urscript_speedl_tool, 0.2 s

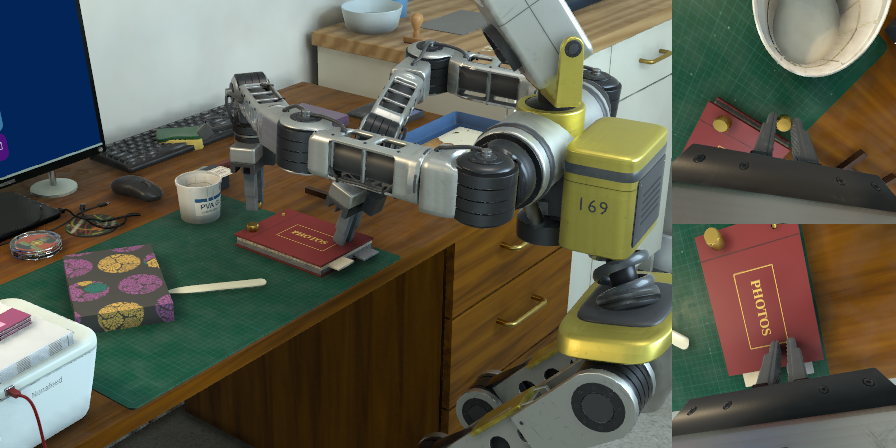R 5 802 1730, -27 94 22, 64 0 77, 10. L -156 797 1872, 0 100 0, 27 0 96, 21. Base. Camera 843, 0 41 91, 100 1 0

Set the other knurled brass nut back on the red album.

speedl(in_tool([0.000, 0.000, 0.000, 0.00, 0.00, 0.00]), a=5) # right
rq_move(232) # right
speedl(in_tool([-0.051, -0.024, -0.027, 0.00, 0.01, -1.44]), a=5) # left
rq_move(255) # left
set_base([0.000, 0.000, 0.00])
